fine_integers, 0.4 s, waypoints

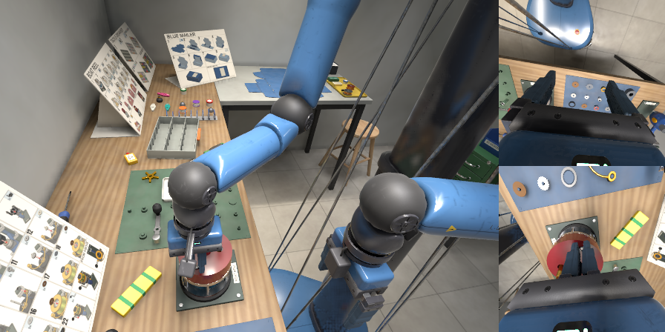R 403 74 129, 0 0 -100, 100 1 0, 9. L 159 202 192, 0 0 -100, 0 100 0, 94. Base. Camera 407 399 645, -22 -76 -61, -97 21 9
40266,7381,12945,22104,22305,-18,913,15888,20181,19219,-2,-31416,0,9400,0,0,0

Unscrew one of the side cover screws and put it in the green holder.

40289,7297,12929,10750,29511,-18,0,15915,20182,19217,-2,-31414,-2,9400,-1,0,0
